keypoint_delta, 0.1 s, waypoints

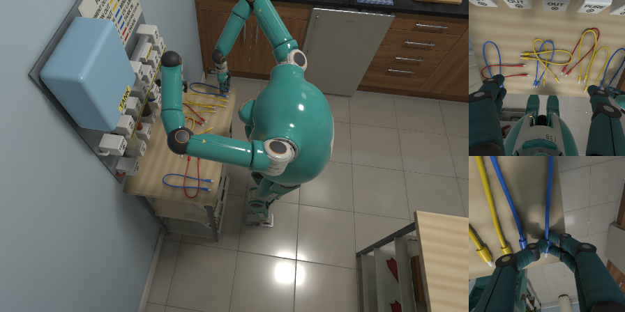R -50 1239 1103, 10 99 2, 29 -5 95, 0, tips 0 -7 144, 12 10 148, -12 10 147. L -226 994 804, 0 100 0, 15 0 99, 126, tips 0 75 145, 12 -74 147, -12 -74 147. Base. Camera 2109, 0 88 48, 100 0 0

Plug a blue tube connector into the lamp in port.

R500502501501501499501501499t500502500i500492497m500494498 L500501500 B500500500
